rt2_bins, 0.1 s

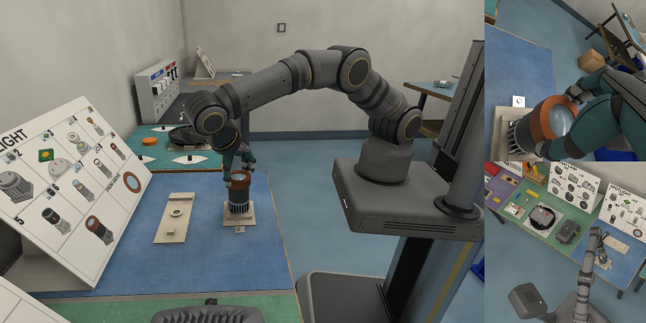R 460 185 932, 0 0 -100, -50 -87 0, 54, tips 14 6 105, 18 72 105, 3 72 105. Base. Camera 377 730 1256, 12 -88 -45, -99 -13 0

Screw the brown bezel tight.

0 128 128 128 128 128 140 81 128 126 128 128 129 128 128 129 128 128 128 128
